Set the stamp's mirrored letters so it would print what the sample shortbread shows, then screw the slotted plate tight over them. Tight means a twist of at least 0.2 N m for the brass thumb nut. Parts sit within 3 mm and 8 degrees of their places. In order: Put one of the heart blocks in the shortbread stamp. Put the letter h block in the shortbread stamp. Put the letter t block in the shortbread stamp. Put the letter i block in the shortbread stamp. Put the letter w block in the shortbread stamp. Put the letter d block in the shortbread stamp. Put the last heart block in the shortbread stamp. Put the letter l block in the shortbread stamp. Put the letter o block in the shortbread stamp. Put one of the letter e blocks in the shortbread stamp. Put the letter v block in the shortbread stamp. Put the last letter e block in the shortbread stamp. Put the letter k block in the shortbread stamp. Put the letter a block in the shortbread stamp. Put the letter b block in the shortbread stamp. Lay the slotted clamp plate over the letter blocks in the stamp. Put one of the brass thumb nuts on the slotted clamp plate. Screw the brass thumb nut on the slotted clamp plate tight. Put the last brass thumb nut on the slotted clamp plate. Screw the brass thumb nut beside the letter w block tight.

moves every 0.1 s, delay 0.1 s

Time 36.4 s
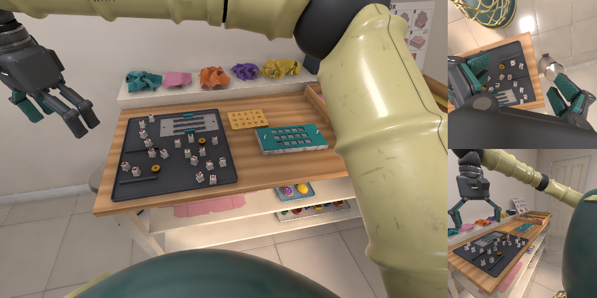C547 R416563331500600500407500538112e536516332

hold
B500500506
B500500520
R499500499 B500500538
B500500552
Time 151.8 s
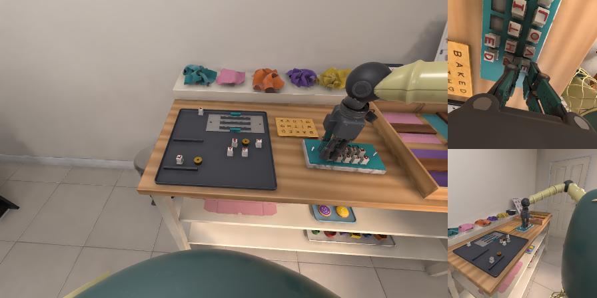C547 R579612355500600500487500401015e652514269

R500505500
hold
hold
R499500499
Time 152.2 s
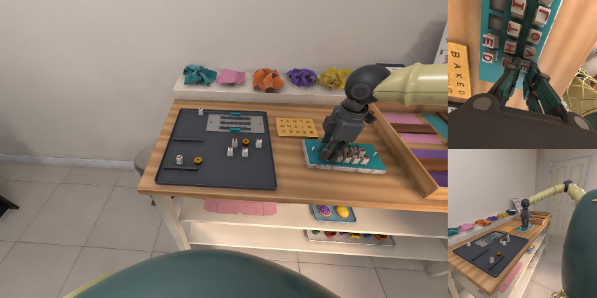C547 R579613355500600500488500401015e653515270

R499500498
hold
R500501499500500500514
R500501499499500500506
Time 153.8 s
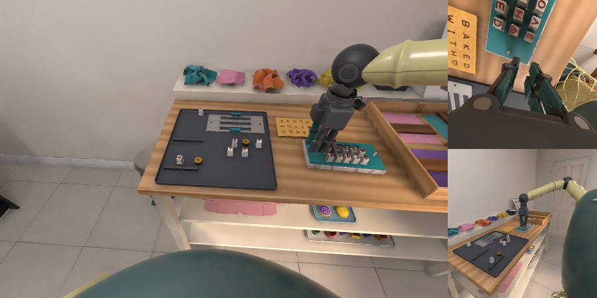C547 R560602355501600500501500400021e644507277

R436501497500474501500
R436500497500472501496
R436500497500472501500e466502539
R436501497500471501500e464505539
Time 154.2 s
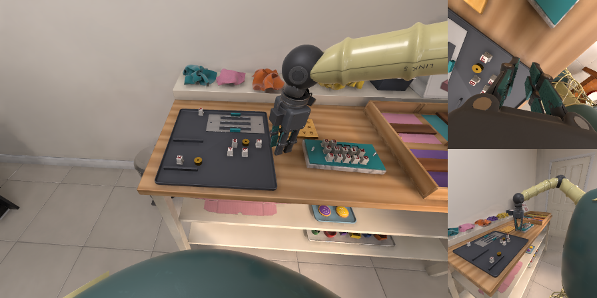C547 R532602354501600500540500408024e629506294

R437501498500471501500e462506538
R437501498500472500500e460506537
R438500498500472500500
R437500498500471501500
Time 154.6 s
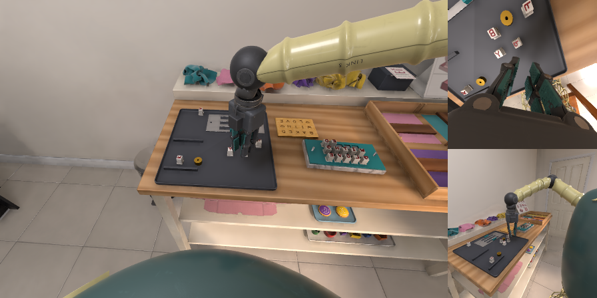C547 R504602353501600500575499433024e610508310

R437500498500472501500
R437500499500472501500
R437502499500474501500e451515529
R440507498500479501500
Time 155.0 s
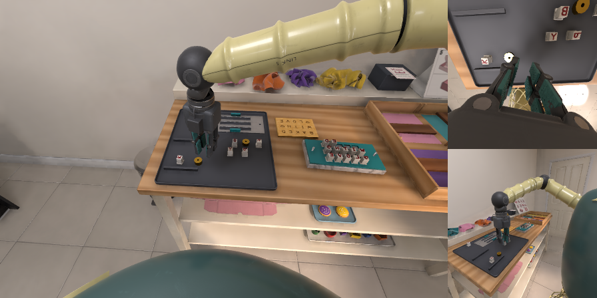C547 R477602352501600500595499469024e589512324

R446513498500485501500
R463517498501492501500
R482519499501497501500
R495512500
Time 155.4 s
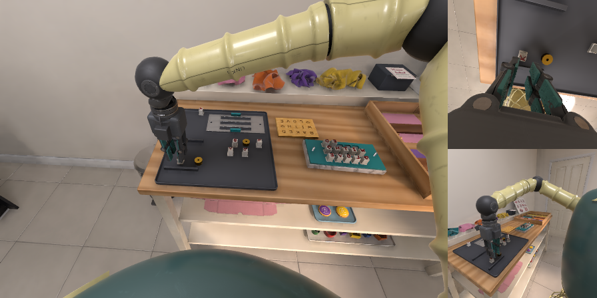C547 R461609351500600500599500484024e574517331

hold
R500500500
hold
hold
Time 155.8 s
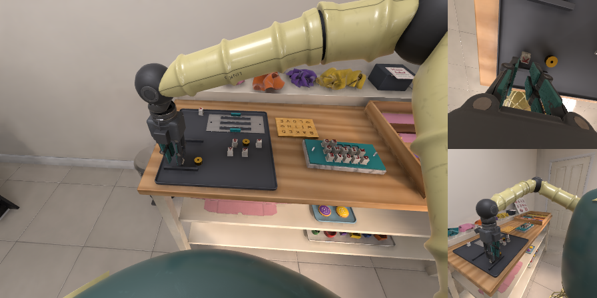C547 R460610351500600500599500484024e574517331

hold
R500507503500498500500
R501514506500497500500
R501516505
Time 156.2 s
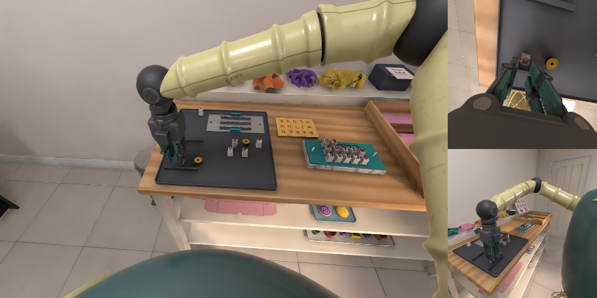C547 R460613353500600500599500486024e573519332

R501513502
R500507500
R500502500500500500487
hold
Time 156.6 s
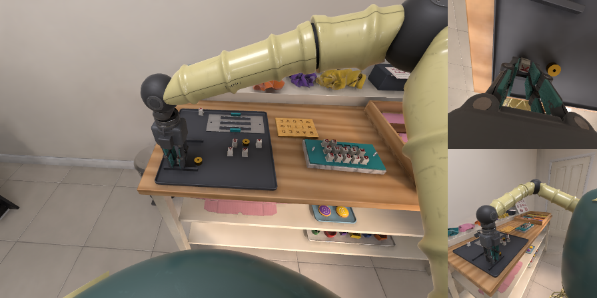C547 R460617353500600500599500486021e573521333

hold
hold
R500498500
R500490500500500500494
R502479500
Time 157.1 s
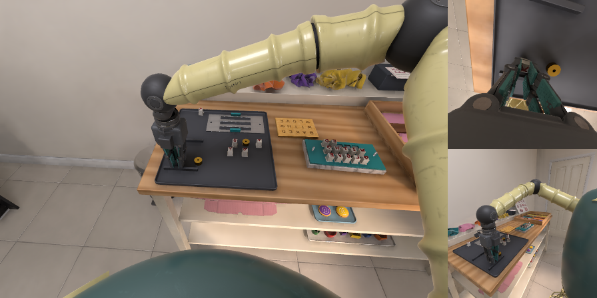C547 R461616353500600500599500486015e573520332

R510466501500499500500
R520459502500497500500
R537468504500493500500e539493486
R552485506500489499500e550504486
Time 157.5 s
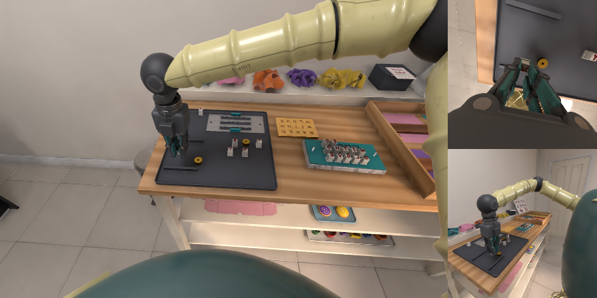C547 R470601354500600501600500492015e584515327

R560495508499484499500
R561499507499480499500
R561500506500477500500
R562501507500476499500
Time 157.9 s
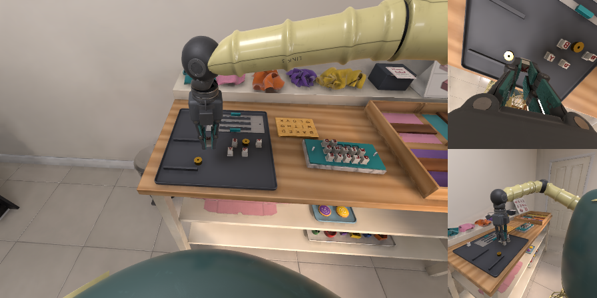C547 R496599357499600501598501520015e608520319

R562501508499476499500
R560500508500476499500e549519475
R560500507500476499500e548521473
R561500507500476499500
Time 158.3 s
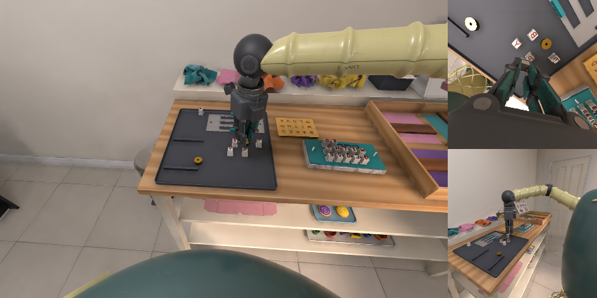C547 R519599360499600501587500550015e630528308

R560501507500476499500
R560501507500476499500
R560501507500476499500e535519469
R561501507500476499500
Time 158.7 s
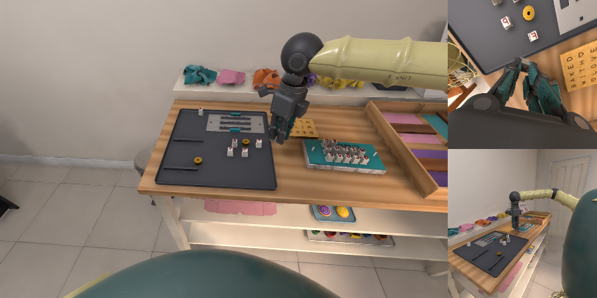C547 R545599363500600501563500577015e647536294

R561502507499476499500
R561500508500477499500
R560500508500478499500
R561501507500480499500e521515471
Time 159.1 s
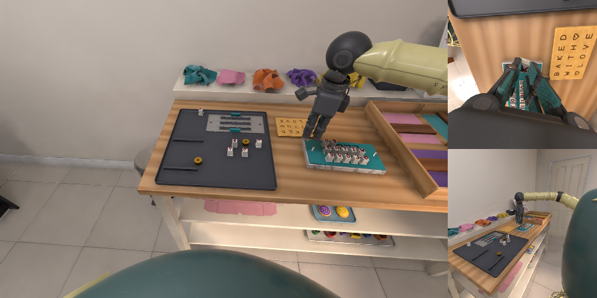C547 R575599366500600500529500596015e659542279

R559504507500485500500e519517473
R556509507500490500500
R540516505500495499500
R521523502
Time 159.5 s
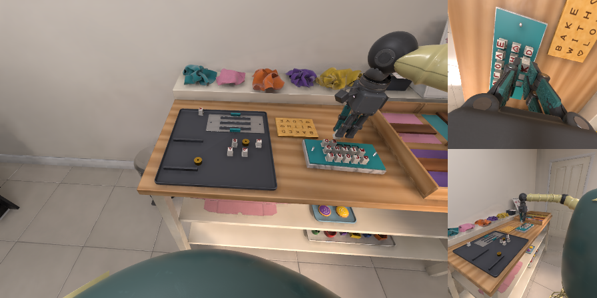C547 R598603369499600500512500599015e665548269

R507522501
R501515501
R499508500
hold
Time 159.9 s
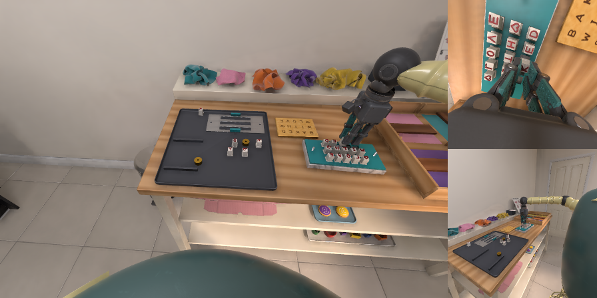C547 R600610369500600500512500599015e666551268

R499500500
hold
R499500500
R498501500
R497503500
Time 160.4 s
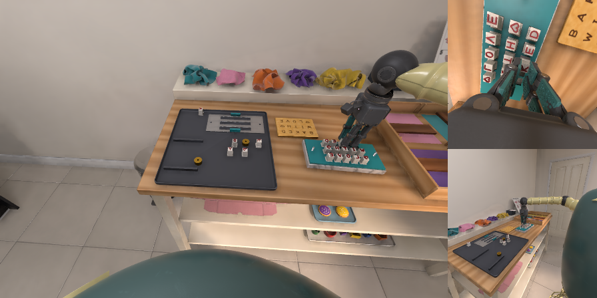C547 R600611369500600500513500599015e666551269

R497504500
R499504500
R500504500
R500505500
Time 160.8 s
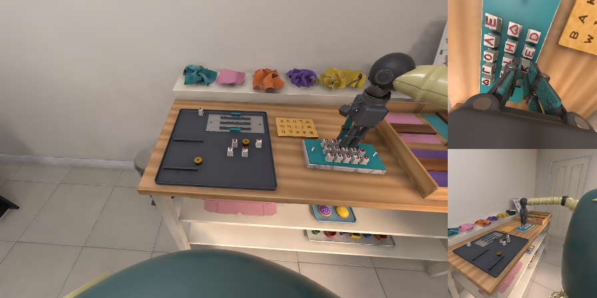C547 R600613369500600500513500599015e666552269

hold
hold
R499501501
R499501502
hold
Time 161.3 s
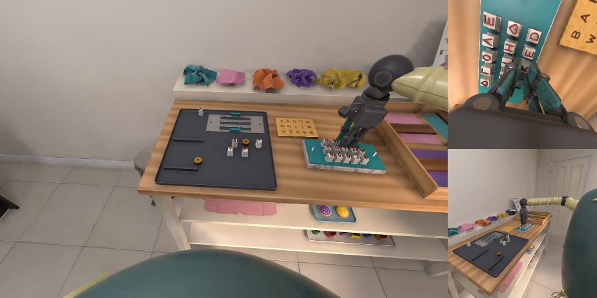C547 R600613369500600499512501599015e666552270

R500501502501500500515
R500501502501500500506
hold
R499500500
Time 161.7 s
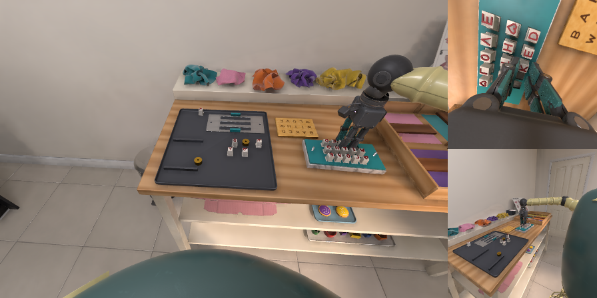C547 R600614369500600500512500599021e666552269

R499498499
R500493499
R500487499
R499482500
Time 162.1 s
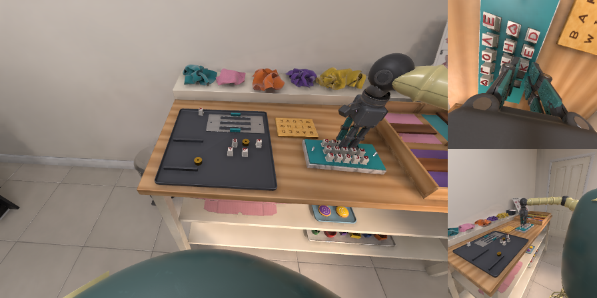C547 R600610369500600500512500599021e666551269

R496480501e498495502
R484482506500501500500
R469486512500503500506
R453491518500507500500
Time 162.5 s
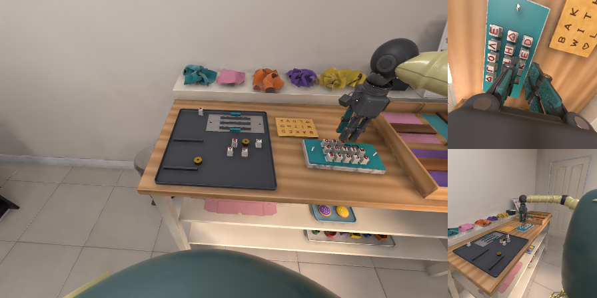C547 R593603372500600500514500599025e663547274

R443497522500513500500e472491544
R440500522500519500497e468492546
R440500522500523500500e466491544
R440499522500525500500e463490543
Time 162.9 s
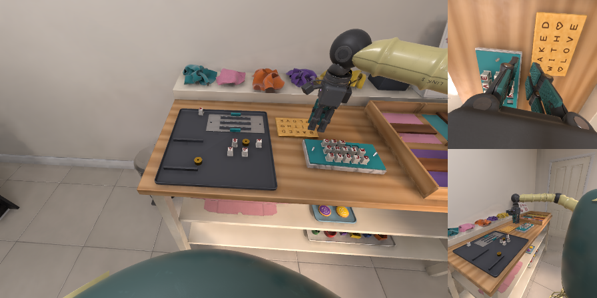C547 R568602381500600500540500592024e649543293

R440499523500526500500
R440500523501526501500
R439500522501526501500
R439500522501526500500e453494537
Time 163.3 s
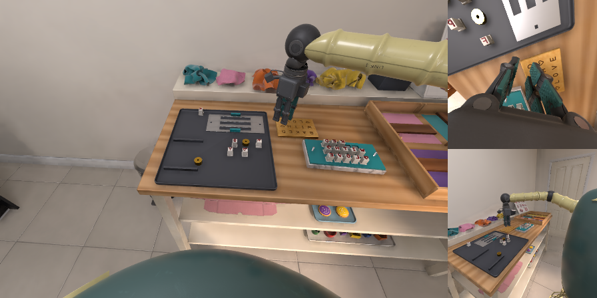C547 R538602393500600499575500566024e631538311

R439500523501526500500
R440500524501526500500
R441499523501526501500
R440499523501526501500
